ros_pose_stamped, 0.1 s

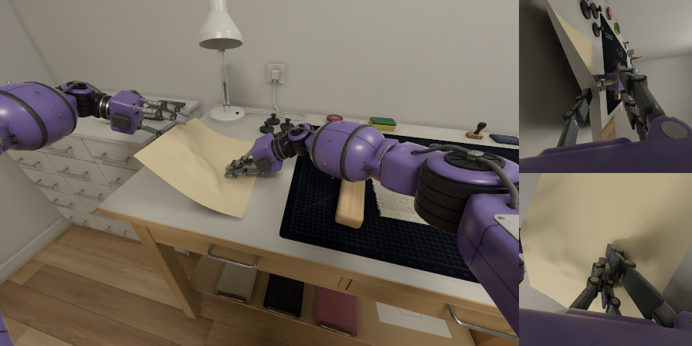R 693 249 15, -4 85 -53, 3 -53 -85, 2. L 680 399 149, 34 -87 -35, 13 -32 94, 55. Camera 197 23 428, 75 21 -63, 26 -96 0
right_pose: {position: {x: 0.6929, y: 0.2489, z: 0.0151}, orientation: {x: -0.873, y: -0.024, z: 0.011, w: 0.487}}
right_gripper: {position: 0.0018}
left_pose: {position: {x: 0.6798, y: 0.3987, z: 0.1485}, orientation: {x: 0.807, y: 0.152, z: 0.106, w: 0.561}}
left_gripper: {position: 0.0547}

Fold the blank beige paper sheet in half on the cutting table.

right_pose: {position: {x: 0.6930, y: 0.2489, z: 0.0139}, orientation: {x: -0.874, y: -0.024, z: 0.011, w: 0.486}}
right_gripper: {position: 0.0058}
left_pose: {position: {x: 0.6831, y: 0.3677, z: 0.1635}, orientation: {x: 0.814, y: 0.112, z: 0.077, w: 0.564}}
